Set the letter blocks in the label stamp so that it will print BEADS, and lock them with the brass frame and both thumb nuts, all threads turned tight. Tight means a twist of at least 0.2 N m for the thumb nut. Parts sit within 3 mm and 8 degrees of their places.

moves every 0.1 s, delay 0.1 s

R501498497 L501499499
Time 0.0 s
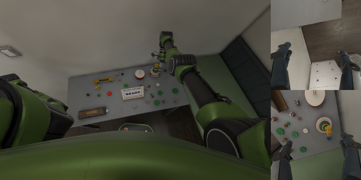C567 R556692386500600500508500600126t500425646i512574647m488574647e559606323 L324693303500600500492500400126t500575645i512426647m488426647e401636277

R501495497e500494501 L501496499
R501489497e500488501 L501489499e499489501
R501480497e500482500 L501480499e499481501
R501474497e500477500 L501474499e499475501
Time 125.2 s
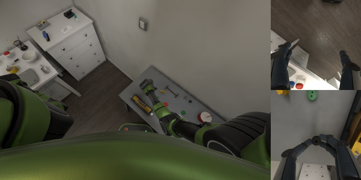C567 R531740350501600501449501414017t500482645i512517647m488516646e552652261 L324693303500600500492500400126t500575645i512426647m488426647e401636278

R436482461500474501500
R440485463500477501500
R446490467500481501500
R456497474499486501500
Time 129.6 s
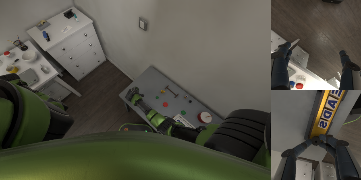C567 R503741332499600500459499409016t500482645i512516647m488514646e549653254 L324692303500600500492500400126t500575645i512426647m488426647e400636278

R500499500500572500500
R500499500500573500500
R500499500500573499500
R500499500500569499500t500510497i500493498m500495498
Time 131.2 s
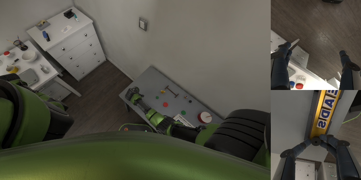C567 R503741332500600499468499405021t500479646i512518647m488517646e548653255 L324693303500600500492500400126t500575645i512426647m488426647e401636278

R501499500501511501500t500506498i500494498m500496499
R501500499501539501500t500510496i500491496m500493497
R501500499500558501500i500491497m500492497
R500499500500567500500t500508497i500493498m500494498
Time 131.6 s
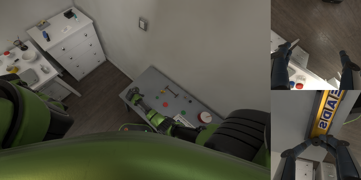C567 R503741332499600500458499409017t500482645i512516646m488516646e549653254 L324693303500600500492500400126t500575645i512426647m488426647e401636278

R500499500500571500500t500509497i500492498m500494498
R500499500500573499500t500510497m500493498
R500499500500573499500t500512496i500490497m500492498
R500498500499569499500t500509497i500493497m500494498
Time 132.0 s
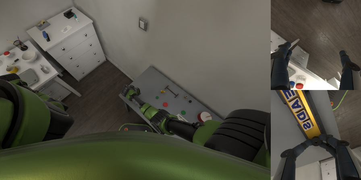C567 R503741332498600500406499465017t500481645i512516646m488515645e540649264 L324693303500600500492500400126t500575645i512426647m488426647e401636278

R500498500499550499500t500503499i500498499m500499499
R500498500499524499500t500499500i500501500m500502500
R500498500500489499500t500498500i500503500m500503500
R500498500500460500500t500497500i500504500m500504500
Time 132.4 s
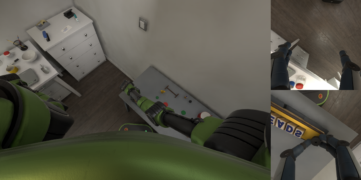C567 R504741332500600500401500513020t500479645i512517646m488516645e534644274 L324693303500600500492500400126t500575645i512426647m488426647e401636278

R501498499500441500500
R502499498500433500500
R502499498501430499500
R502499498501429499500t500503500i500497500m500498501
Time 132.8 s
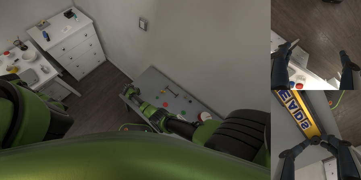C567 R503741332499600499411499454025t500477645i512520646m488519645e539649266 L324693303500600500492500400126t500575645i512426647m488426647e401636278

R502499499502428500500t500504500i500496500
R502500499502432500500m500497501
R502499499502451500500t500504500i500496500m500497500
R501499500502477500500t500501500i500499500m500499500
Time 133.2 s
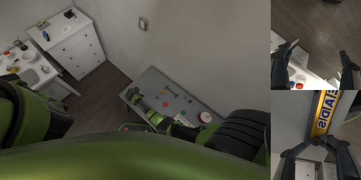C567 R503741332500600499468499405020t500480645i512518646m488517647e548653255 L324693303500600500492500400126t500575645i512426647m488426647e401636278

R501499500501511501500t500505498i500496498m500496498
R501500499500539501500t500510496i500492497m500492497
R500500499500558501500t500511495i500490496m500491496
R500499500500567500500t500511496i500491497m500490497
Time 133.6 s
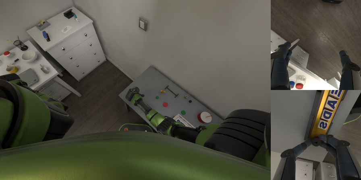C567 R503741332499600499458499409017t500482645i512516646m488516646e549653254 L324693303500600500492500400126t500575645i512426647m488426647e401636278

R500499500501571499500m500491497
R500498500500573499500
R500498500500573499500
R500498500500569499500t500508497i500494498m500494498
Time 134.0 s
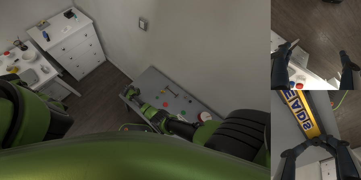C567 R503741332499600500406499465016t500482644i512516646m488515646e540649265 L324693303500600500492500400126t500575645i512426647m488426647e401636278

R500498500499550499500t500503499i500498499m500498499
R500498500499524499500t500499500i500501500m500501500
R500498500499489500500t500499500i500503500m500503500
R500498500500460500500t500498500i500503500m500503500
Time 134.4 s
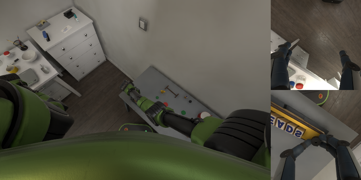C567 R504741332500600500401500513019t500480645i512517646m488516646e534644274 L324693303500600500492500400126t500575645i512426647m488426647e401636278

R501498499500441500500m500503500
R501498499501433500500i500502500
R502498498501430500500
R502499498501429499500t500502501i500498501m500497501
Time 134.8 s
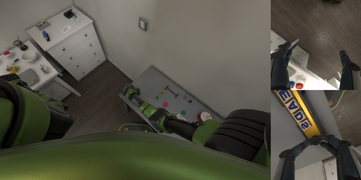C567 R503741332499600500411499454024t500478645i512519646m488519646e539649266 L324693303500600500492500400126t500575645i512426647m488426647e401636278

R502500499501428499500t500503501i500497501
R502500499502432500500t500503501
R502500500502451500500t500501500i500501500m500499500
R501499500502477501500t500505498i500496499m500497499
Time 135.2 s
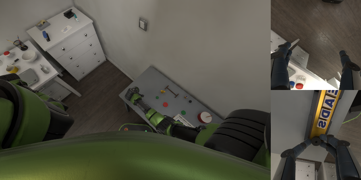C567 R503741332500600499468499405020t500480646i512518647m488516647e548653255 L324693303500600500492500400126t500575645i512426647m488426647e401636278

R501500499501511501500t500509496i500492497m500493497
R501500498500539501500t500510496i500491497m500492497
R501500499500558500500
R500499499500567500500t500508498i500494498m500494498
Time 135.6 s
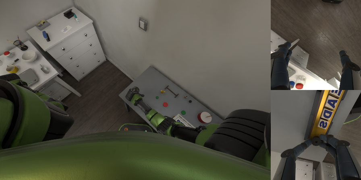C567 R503741332499600499458499409017t500482645i512517646m488515646e549653254 L324693303500600500492500400126t500575645i512426647m488426647e401636278

R500499499501571500500t500509497i500492498m500494498
R500499499500573499500t500510497m500493498
R501499500500573499500t500512495i500491497m500492497
R501499500499569499500
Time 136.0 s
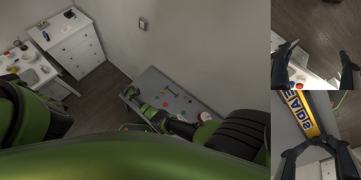C567 R503741332499600501406499465016t500482645i512516646m488513646e540649264 L324693303500600500492500400126t500575645i512426647m488426647e401636278

R500498499499550499500m500493498
R500498499499529499500t500512496
hold
hold
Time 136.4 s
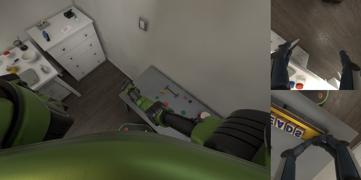C567 R504741332500600501401500516016t500482645i512516646m488513646e534644274 L324693303500600500492500400126t500575645i512426647m488426647e401636278

hold
hold
R500499499500499501500t500509497i500493498m500495498
R500498499500495501500t500503499i500498499m500498499
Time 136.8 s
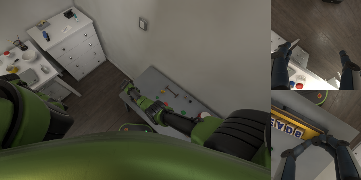C567 R504741332500600500402500519016t500482645i512516646m488513646e533644275 L324693303500600500492500400126t500575645i512426647m488426647e401636278

R500498499501477501500t500499500i500501500m500501500
R500498499501456501500t500498500i500502500m500502500
R501498499501440500500t500497500i500503500m500504500
R502498498501433500500i500504500m500504500
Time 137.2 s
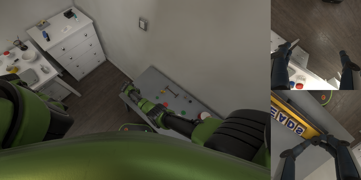C567 R503741332499600500401499490021t500479645i512518646m488515646e535646271 L324693303500600500492500400126t500575645i512426647m488426647e401636277

R502498498501430499500t500498500i500503500
R502499498501429499500t500503500i500496500m500498500
R502500499502428499500t500504500i500496500
R502500499502432500500i500496500
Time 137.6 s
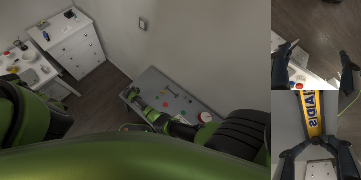C567 R503741332499600499436499424022t500478645i512519646m488517646e544651260 L324693303500600500492500400126t500575645i512426647m488426647e401636278

R502500500502452500500t500501500i500497500m500501500
R502500500502477500500t500503499i500497499m500498499
R501500500502511501500t500508497i500493498m500493498
R501500499501539501500t500512495i500490496m500490497
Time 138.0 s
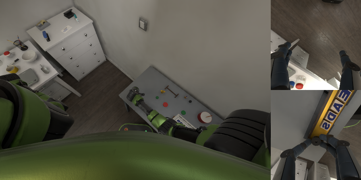C567 R503741332500600500479500402019t500481645i512517647m488516646e551653253 L324693303500600500492500400126t500575645i512426647m488426647e401636278

R501500499500558501500t500511496
R501499500500567500500t500511496
R501499500500571500500
R501499500499573500500
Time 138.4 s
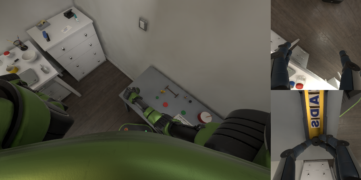C567 R504741332498600500427499431016t500482644i512516646m488515646e545652258 L324693303500600500492500400126t500575645i512426647m488426647e401636278

R501499500499573500500
R500499499499569499500t500508497i500494498m500494498
R500498499499550499500t500503499i500498499m500498499
R500498500499524499500t500499500i500501500m500501500
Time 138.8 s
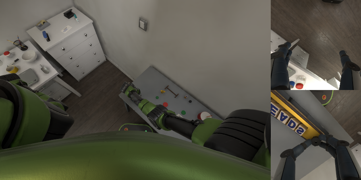C567 R504741332498600502400498502017t500481644i512515646m488514646e536647270 L324693303500600500492500400126t500575645i512426647m488426647e401636278

R501498500499489499500t500498500i500503500m500503500
R500498499500460500500t500497500i500504500m500503500
R501498498500441500500m500503500
R501498498501433500500
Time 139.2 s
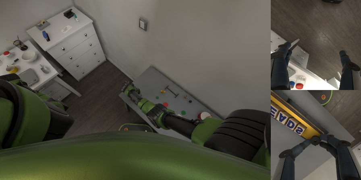C567 R504741332499600501400499490023t500478645i512519646m488517646e535646271 L324693303500600500492500400126t500575645i512426647m488426647e401636277

R502498498501430499500
R502499499501429499500t500502501i500497501m500497501
R502500499502428499500t500503501
R502501499502432500500t500503501i500496501
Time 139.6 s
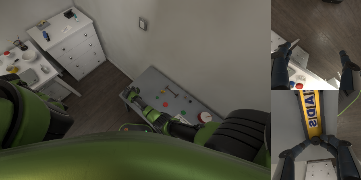C567 R503741332499600499435499424023t500478645i512519646m488517647e544651260 L324693303500600500492500400126t500575645i512426647m488426647e401636278

R502500499502451500500t500505500i500497500
R501499500502477500500t500503499i500497499m500497499
R501500500501511501500t500507497i500494497m500493497
R501500499501539501500t500511495i500491496m500489496
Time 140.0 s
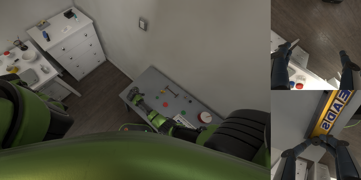C567 R503741332500600500478500402019t500481646i512517647m488516647e551653253 L324693303500600500492500400126t500575645i512426647m488426647e401636278

R501500499500558501500t500508497i500494498m500492497
R500499499500567500500m500493498
R501499499500571500500
R501499499500572500500t500509497i500494498m500492497
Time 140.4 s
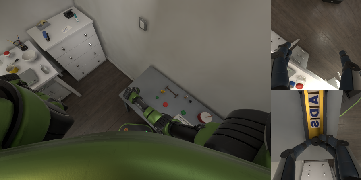C567 R503741332498600500427499432017t500481645i512516646m488514646e545652258 L324693303500600500492500400126t500575645i512426647m488426647e401636278

R501499500499573499500t500511496i500493498
R501498500499569499500t500509497i500494498m500493498
R501498500498549499500t500503499i500498499m500498499
R501498499499523499500t500499500i500501500m500501500
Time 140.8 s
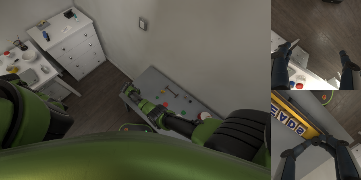C567 R504741332499600502400499503017t500481645i512516646m488514646e536646271 L324693303500600500492500400126t500575645i512426647m488426647e401636278

R500498499499489500500t500498500i500502500m500503500
R500497499500460500500t500496500i500503500m500503500
R500497499500441500500i500503500m500503500
R501498498501433500500t500498500
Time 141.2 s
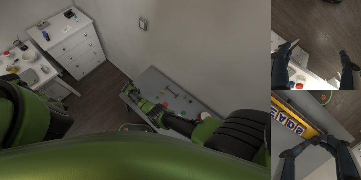C567 R504741332499600500400499490023t500478645i512518646m488517646e535646271 L324693303500600500492500400126t500575645i512426647m488426647e401636277

R502499498501430499500i500503500m500504500
R502499498501429499500t500503500i500496500m500497500
R502500499502428499500
R502501500502432500500t500504500
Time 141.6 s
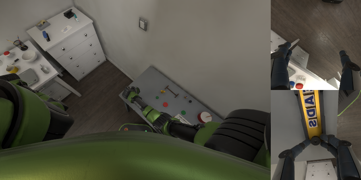C567 R503741332499600499435499424024t500478645i512519646m488518646e544651260 L324693303500600500492500400126t500575645i512426647m488426647e401636278

R502500500502451500500t500504500
R501499500502476501500t500499500i500499500
R501500499501511501500t500503499i500495499m500496499
R501500499500539501500t500508497i500491497m500492497
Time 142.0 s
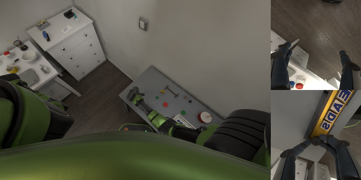C567 R503741332500600500479500402020t500479645i512518647m488516647e551653253 L324693303500600500492500400126t500575645i512426647m488426647e401636278

R501500500500558501500t500512495i500490496m500490496
R500500500500567500500t500511496i500492497
R500499500500571499500t500511496i500492497m500491497
R500499500500572499500
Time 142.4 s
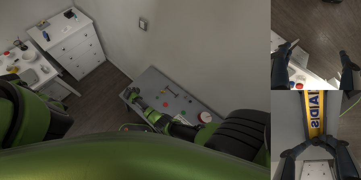C567 R504741332498600500427499432016t500481644i512515646m488514646e545652258 L324693303500600500492500400126t500575645i512426647m488426647e401636278

R501498500500573499500
R501498500499569499500t500508498i500494498m500493498
R501498500499550499500t500503499i500498499m500498499
R501498500499524499500t500499500i500501500m500501500
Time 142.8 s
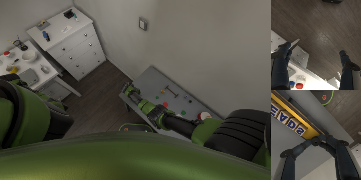C567 R504741332499600501400499502017t500481644i512515646m488514646e536646271 L324693303500600500492500400126t500575645i512426647m488426647e401636278

R501498500500489500500t500498500i500502500m500502500
R500497500500460500500t500497500i500503500m500503500
R500497499500441500500
R501498498500433500500
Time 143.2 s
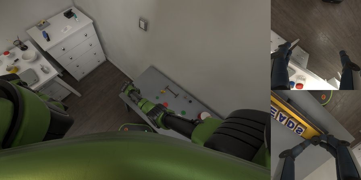C567 R504741332499600501400499490023t500478645i512518646m488517646e536646271 L324693303500600500492500400126t500575645i512426647m488426647e401636277

R502499498501430499500i500503500m500504500
R502499498502428499500t500502501i500497501m500497501
R502500499502428499500t500503501
R502501499502432500500t500503501i500495500m500496500
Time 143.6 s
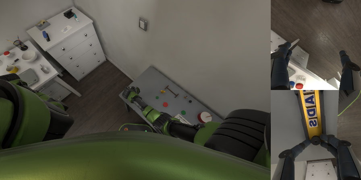C567 R503741332499600499435499424023t500478645i512519647m488518647e544651260 L324693303500600500492500400126t500575645i512426647m488426647e401636278

R502501499502451500500t500504500
R501500500502477501500t500502499i500496499m500497499
R501500499501511501500t500507497i500493497m500494498
R501500499500539501500t500511496i500489496m500490497
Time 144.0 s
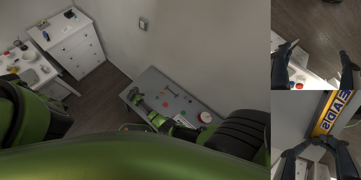C567 R503741332499600500478500402019t500480645i512517647m488515647e551653253 L324693303500600500492500400126t500575645i512426647m488426647e401636278

R501500499500558501500t500512495m500490496
R501499500500567500500t500510496i500492497m500492497
R501499499500571500500t500508497i500493498m500494498
R501499499499572499500t500510497i500492498m500493498
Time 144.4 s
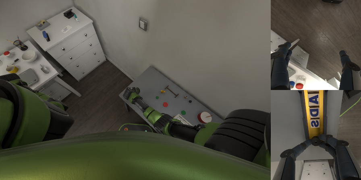C567 R504741332498600500427499432016t500481645i512515646m488513646e545652258 L324693303500600500492500400126t500575645i512426647m488426647e401636278

R501499499499572499500t500511496i500491497
R501498499499569499500t500512496m500492497
R501498499499550499500
R501498499499529499500
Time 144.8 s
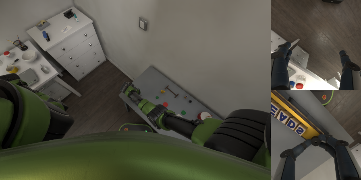C567 R504741332499600502400499503016t500481645i512515646m488513646e536646270 L324693303500600500492500400126t500575645i512426647m488426647e401636278

hold
Rt500508498i500494498m500495499
hold
R500499499
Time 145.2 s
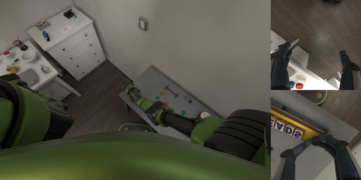C567 R504741332500600501402500519017t500481645i512515646m488514646e534644275 L324693303500600500492500400126t500575645i512426647m488426647e401636278

Rm500495498
hold
Rt500506498i500495498m500496498
R500499499500499501500t500502500i500498500m500499500
R500499499500495501500t500499500i500501500m500501500
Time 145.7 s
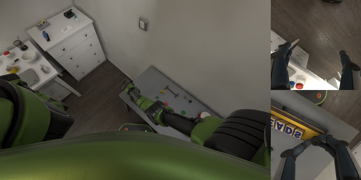C567 R504741332500600501402500519017t500480645i512515646m488514646e533644275 L324693303500600500492500400126t500575645i512426647m488426647e401636278

R501498499500477501500t500498500i500502500m500503500
R501498499501456500500t500497500i500504500m500504500
R501498499501440500500t500497500i500505500m500505500
R501498498501432499500
